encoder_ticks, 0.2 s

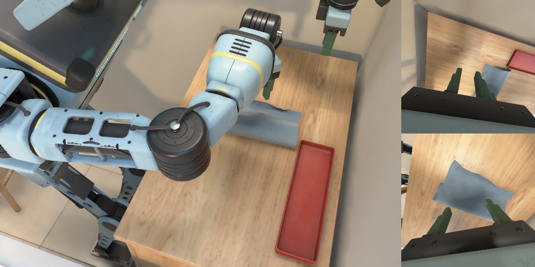R joints 124 1 -85 82 94 -95 -44, 478 69 94, 0 0 -100, 81 59 0, 80. L joints 134 27 -91 62 -81 101 35, 634 221 172, 0 0 -100, -1 -100 0, 30. Torso joints 364. Base. Camera 538 -565 771, -17 58 -79, 96 27 -1
3464,2062,1077,2986,3115,966,1544,80,3573,2351,1017,2754,1121,3196,2451,30,364,0,0,2048

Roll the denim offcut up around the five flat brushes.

3456,2064,1079,2982,3107,965,1434,80,3574,2351,1017,2753,1121,3196,2451,30,364,0,0,2048
